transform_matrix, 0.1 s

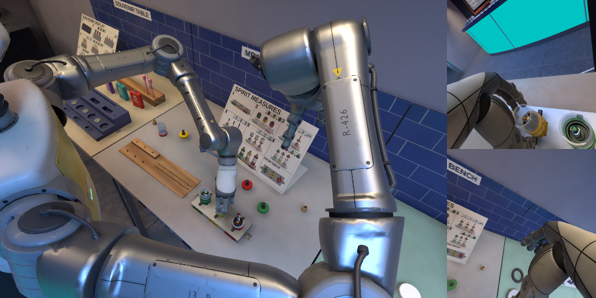R 600 -207 500, 0 0 -100, 100 0 0, 104, tips 9 -10 133, 25 112 135, 7 113 135, -11 113 131. L 480 -43 96, 0 2 -100, 50 87 2, 52, tips 13 -17 134, 25 -85 135, 7 -85 135, -11 -44 71. Base. Camera 226 -494 892, 35 60 -72, 87 -49 1
right matrix: -0.001 1.000 -0.002 0.600 1.000 0.001 0.001 -0.207 0.001 -0.002 -1.000 0.500; gripper: 0.104; thumb: 0.009 -0.010 0.133; index: 0.025 0.112 0.135; middle: 0.007 0.113 0.135; ring: -0.011 0.113 0.131
left matrix: -0.865 0.501 0.004 0.480 0.501 0.865 0.022 -0.043 0.008 0.021 -1.000 0.096; gripper: 0.052; thumb: 0.013 -0.017 0.134; index: 0.025 -0.085 0.135; middle: 0.007 -0.085 0.135; ring: -0.011 -0.044 0.071
base: 0.000 0.000 0.000

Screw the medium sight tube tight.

right matrix: 0.000 1.000 -0.002 0.600 1.000 0.000 0.000 -0.207 0.000 -0.002 -1.000 0.500
left matrix: -0.961 0.275 0.006 0.479 0.275 0.961 0.001 -0.044 -0.006 0.002 -1.000 0.097
